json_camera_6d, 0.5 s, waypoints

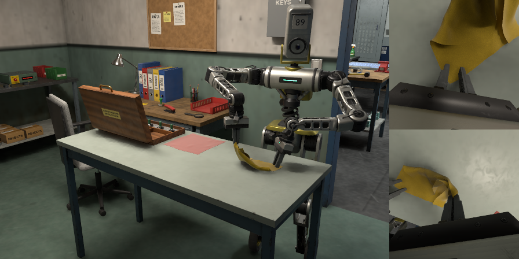R 197 58 1637, 2 95 30, -99 5 -11, 2. L 396 167 1651, -29 92 25, -11 -30 95, 22. Base. Camera 680, -1 -95 -30
{"right": {"position": [0.197, 0.058, 1.637], "rotation": [0.117, 0.298, -0.947, -0.993, 0.051, -0.106], "gripper": 0.002}, "left": {"position": [0.396, 0.167, 1.651], "rotation": [-0.949, -0.251, -0.192, -0.114, -0.295, 0.949], "gripper": 0.022}, "base": [0.000, 0.000, 0.000]}

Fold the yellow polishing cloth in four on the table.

{"right": {"position": [0.197, 0.058, 1.637], "rotation": [0.112, 0.300, -0.947, -0.994, 0.049, -0.102], "gripper": 0.001}, "left": {"position": [0.400, 0.153, 1.648], "rotation": [-0.957, -0.226, -0.184, -0.112, -0.295, 0.949], "gripper": 0.023}, "base": [0.000, 0.000, 0.000]}
